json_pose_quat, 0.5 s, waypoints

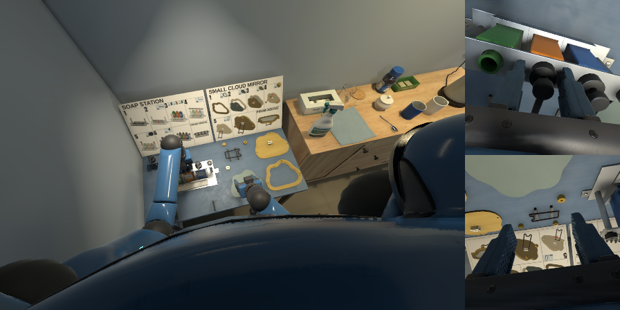R 351 -136 136, 63 3 -78, -5 100 0, 70. L 484 119 124, 0 0 -100, 8 -100 0, 43. Base. Camera 91 -15 951, 44 -11 -89, -24 -97 0
{"right": {"position": [0.351, -0.136, 0.136], "rotation": [0.333, -0.026, 0.942, 0.009], "gripper": 0.070}, "left": {"position": [0.484, 0.119, 0.124], "rotation": [0.001, 0.999, 0.042, -0.001], "gripper": 0.043}, "base": [0.000, 0.000, 0.000]}

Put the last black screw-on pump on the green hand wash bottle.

{"left": {"position": [0.484, 0.119, 0.159], "rotation": [0.002, 0.998, 0.057, -0.001]}}
